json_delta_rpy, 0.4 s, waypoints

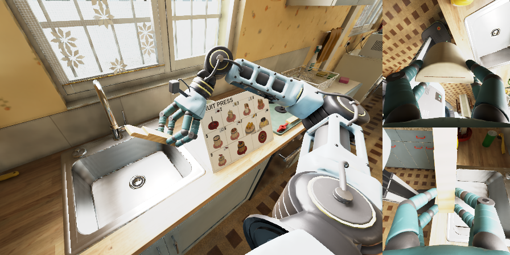R 384 -196 1223, 0 71 -71, 100 0 0, 25, tips 18 -21 130, 19 20 130, -19 21 131, -19 -21 130. L 315 186 1282, -15 -24 -96, 85 -53 0, 76, tips 19 43 132, 19 -50 132, -19 -39 132, -19 56 133. Base. Head -39 40. Camera 120 -52 1500, 60 -49 -64, -63 -78 0

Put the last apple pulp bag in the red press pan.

{"right": {"position": {"x": -0.3, "y": -0.8, "z": 0.1}, "rotation": {"roll": 0.1, "pitch": 0.0, "yaw": 0.0}, "grip": 0.09, "thumb": {"thumb_x": 0.7, "thumb_y": 21.2, "thumb_z": -9.1}, "index": {"index_x": 0.0, "index_y": -34.5, "index_z": -18.8}, "middle": {"middle_x": 0.0, "middle_y": -34.9, "middle_z": -19.0}, "ring": {"ring_x": 0.0, "ring_y": 34.6, "ring_z": -18.8}}, "left": {"position": {"x": -0.2, "y": -0.7, "z": 1.3}, "rotation": {"roll": 0.1, "pitch": -0.4, "yaw": 0.5}, "grip": 0.56, "thumb": {"thumb_x": -1.8, "thumb_y": -23.0, "thumb_z": -2.3}, "index": {"index_x": 4.0, "index_y": 47.0, "index_z": -8.0}, "middle": {"middle_x": 4.0, "middle_y": 21.1, "middle_z": -2.0}, "ring": {"ring_x": 4.0, "ring_y": -31.0, "ring_z": 2.0}}, "base": {"forward": 2.6, "left": 20.6, "turn_left": -0.1}}
